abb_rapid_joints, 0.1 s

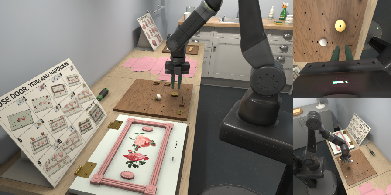R joints -11 31 109 1 40 72, 435 10 81, 0 1 -100, -87 -49 0, 18. Torso joints 501. Base. Camera -24 922 545, 51 -73 -46, -82 -57 0
MoveAbsJ [-11.3,30.5,109.3,0.6,40.1,71.8], vmax, fine, tool0;
g_MoveTo 17.6;
Set_torso [501.0];
Set_base [0.0,0.0,0.0];

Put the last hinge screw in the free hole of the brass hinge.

MoveAbsJ [-3.4,30.9,108.9,-0.1,40.0,61.1], vmax, fine, tool0;
Set_base [0.2,-0.1,0.0];
